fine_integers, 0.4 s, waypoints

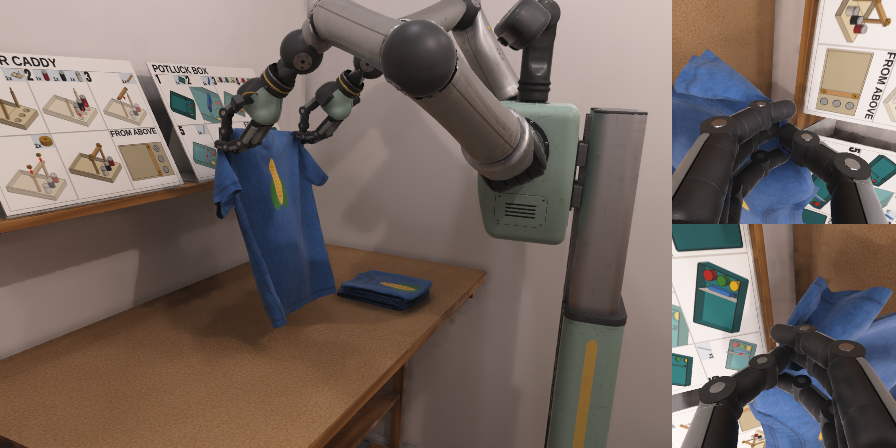R 549 28 1246, 69 -10 -72, -71 10 -70, 0, tips 0 -4 144, 23 -1 144, 0 11 150, -23 -5 144. L 588 318 1247, 69 -9 -72, 71 -9 70, 0, tips 0 4 143, 23 0 144, 0 -12 148, -23 0 144. Base. Camera -13 1365 1363, 33 -92 -22, -94 -34 4
54910,2793,124587,-16592,19107,-7797,0,0,-397,14409,2303,-147,14360,0,1111,14951,-2303,-471,14355,58837,31781,124696,18676,16341,6590,0,0,407,14322,2303,17,14352,0,-1223,14847,-2303,-28,14442,0,0,0

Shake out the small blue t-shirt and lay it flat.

62637,1527,116017,-16351,18848,-8068,0,0,724,13812,2303,-173,14345,0,-450,14318,-2303,-504,14296,66416,30600,116083,18381,16089,6860,0,0,-436,13911,2303,14,14348,0,59,14373,-2303,32,14387,59,-12,-1
